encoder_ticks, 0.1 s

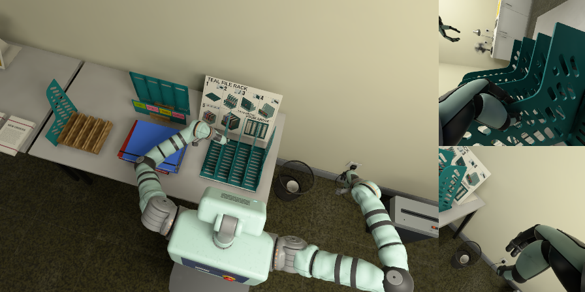R joints 38 126 -39 123 112 -45 41, 394 -420 384, 0 0 -100, 100 0 0, 27, tips 12 20 105, 18 59 105, 3 59 105. L joints 44 43 -38 90 -114 64 86, 539 118 181, 48 -14 -87, 18 98 -6, 0, tips 11 -33 103, 17 -44 105, 1 -42 106. Torso joints 301. Base. Camera -137 20 1523, 43 7 -90, 27 -96 5
2485,3478,1603,3452,3320,1533,2509,27,12,20,105,18,59,105,3,59,105,2554,2532,1612,3067,756,2780,3022,0,11,-33,103,17,-44,105,1,-42,106,301,0,0,2048

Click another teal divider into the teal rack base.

2485,3479,1603,3452,3320,1534,2509,27,12,19,105,18,59,106,4,59,106,2552,2531,1611,3065,756,2778,3019,0,12,-49,97,17,-34,100,4,-34,101,301,0,0,2048
